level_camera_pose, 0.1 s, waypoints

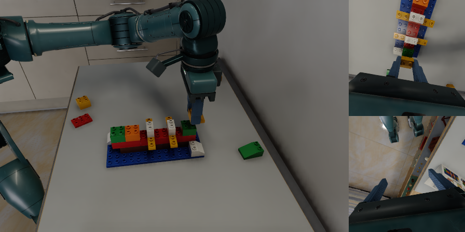R -390 178 102, 0 100 0, 73 0 68, 110. L 49 355 416, 0 100 1, -15 -1 99, 30. Base. Camera 463, 1 66 75, 100 -2 0
R402545276500600500573500568110 L512589354500600501485499599030 B500500500

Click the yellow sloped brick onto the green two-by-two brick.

L512590354500600500485500599021
